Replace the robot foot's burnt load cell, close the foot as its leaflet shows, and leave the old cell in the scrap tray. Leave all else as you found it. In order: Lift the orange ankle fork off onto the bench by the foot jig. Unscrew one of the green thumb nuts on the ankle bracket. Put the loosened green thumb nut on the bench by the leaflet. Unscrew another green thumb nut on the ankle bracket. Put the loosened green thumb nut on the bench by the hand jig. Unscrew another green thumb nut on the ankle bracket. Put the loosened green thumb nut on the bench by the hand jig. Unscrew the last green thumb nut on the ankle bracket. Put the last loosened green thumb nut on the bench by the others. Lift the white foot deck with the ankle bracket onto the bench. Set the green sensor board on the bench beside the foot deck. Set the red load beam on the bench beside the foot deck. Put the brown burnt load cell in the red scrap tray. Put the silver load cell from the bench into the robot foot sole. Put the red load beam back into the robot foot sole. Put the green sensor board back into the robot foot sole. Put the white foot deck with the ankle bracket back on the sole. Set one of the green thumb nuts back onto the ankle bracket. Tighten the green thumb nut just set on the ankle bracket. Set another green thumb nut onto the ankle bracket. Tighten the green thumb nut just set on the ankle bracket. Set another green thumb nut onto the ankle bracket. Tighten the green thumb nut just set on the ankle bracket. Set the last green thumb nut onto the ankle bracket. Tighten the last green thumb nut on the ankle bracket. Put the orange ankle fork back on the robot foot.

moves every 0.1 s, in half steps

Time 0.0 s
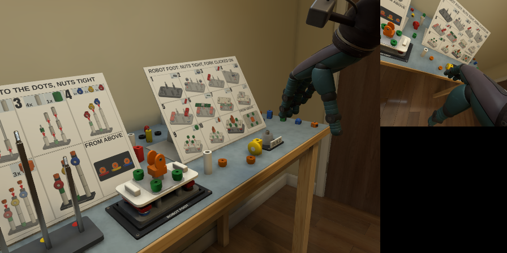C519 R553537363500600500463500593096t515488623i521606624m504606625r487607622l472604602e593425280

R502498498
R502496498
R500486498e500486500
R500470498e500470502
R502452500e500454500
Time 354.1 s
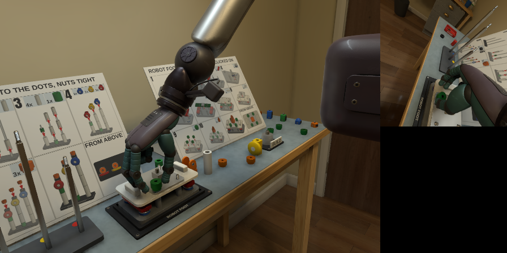C519 R481563360501600500418501442029t515525625i524569625m507568625r490540566l478540559e556446402

R502496516500350502500
R502498510498346502500
R502500504496346500500
R502504500496356498500
R502506498498372496500
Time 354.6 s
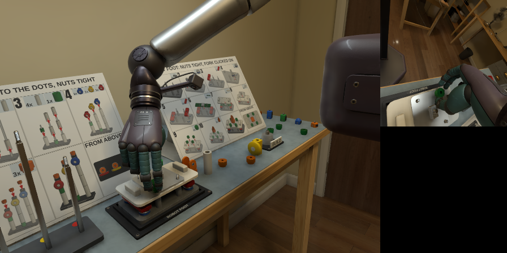C519 R481563362499600501509501400028t515525625i524569625m507568625r490540566l478540559e550468405

R502506498498406498500
hold
hold
R502500500500492498500
hold
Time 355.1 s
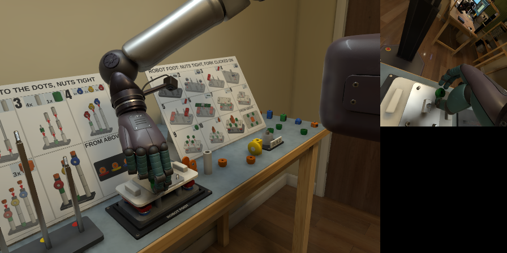C519 R482564362500600500548500413028t515525625i524569625m507568625r490540566l478540559e540470402

hold
hold
Rt500506500i500495500m500495500
hold
Rt500506500i500495500m500495500
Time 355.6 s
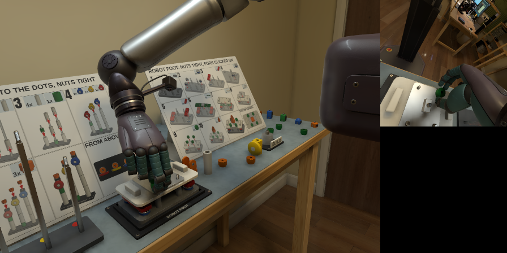C519 R481564362500600500549500413021t515529625i524565625m507565625r490540566l478540559e539470402

Rt500502500i499500500m500499500
Rt501511497i499496499m499496498r500500499
Rt502521492i498491497m499492496r500500497l501500498
R504498498500506500500t503527489i498488496m499489495
R504498500500526500500t503527488i498487495m500489495r500500497l501500497e524506510
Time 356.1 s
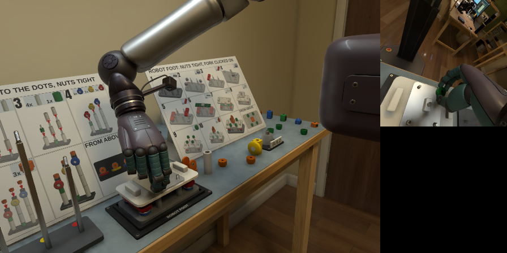C519 R481565362500600500547500412014t515533624i523563625m506561624r490540563l479540557e539470402

R506496498500554500500t504528488i498486495m500489495r500500497
R508498498500590500500t504527488l500500498
R508498498500618500500r500500497l500500498
R506498496500636500500t504525490i498488496m499490496l500500498
R506498496500644502500t505523490i499489496m499491496r500501497l500501498e602446515
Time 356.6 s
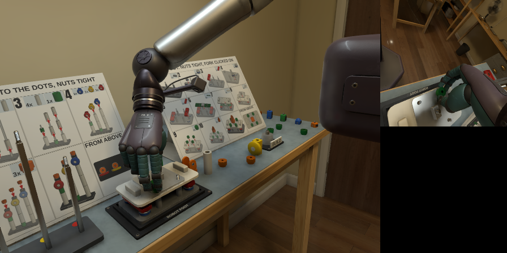C519 R482565362501600501481501402014t513533624i523562625m506561624r490540560l479540554e554467406

R504498494500646502500t505522492i499491497m499492497r500501497l500501498
R502498492498648502500t505520492m500493497l500501498
R500498490498646502500i498492497r500501498l500501498
R500498490496644502500e369338405
R498496492498644502500t506523492r499501499e333360378
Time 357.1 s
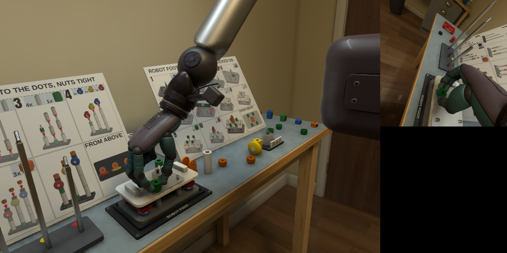C519 R482565361501600499407501464014t511531623i523560624m506560623r490542556l478542551e553443400

R498496498500646502500t509528489i499491497m500491496r499502499e327400368
R498496502504648500500t508530487i499490496m500490495
R498496502506648498500e355468376
R498496502506648498500t508530488i498491497
R500496504506648498500t509528489
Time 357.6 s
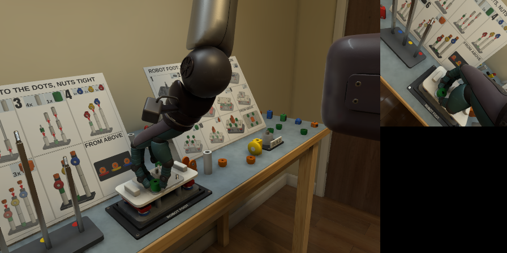C519 R481565361500600498420501560013t509532623i523559624m507561624r490543556l478542551e523431377

R500496504506648498500e417514417
R500496502504648498500t509526490m499490496
R502498500502648498500t509525491i499491497
R502498500500648498500t509524491i499492497m499491496
R504500500500648498500t508523492
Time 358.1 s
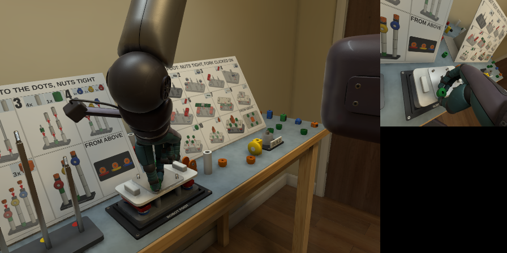C519 R481564362499600500510500599013t510532623i523560624m506561624r490543556l478542551e510435365

R502498500500648498500i499492497m500492497
R504500500500648498500t507522492i499493497m500493497
R504498500500648498500
R504498502500648500500
R504498502498648500500t507523492i498491497m500491496
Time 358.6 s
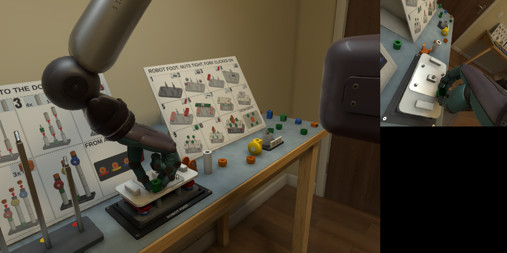C519 R481565362500600501590500543014t511532623i523561624m506561624r490543556l478542551e508445370

R504498502498648500500t507526490i498489496m500490495
R504496500498644500500t507527489i498488496m499489495
R502498498500632500500t506528489i498486496m499487495e549530567
R502496498500612500500i498486495e555532569
R502496496498576500500
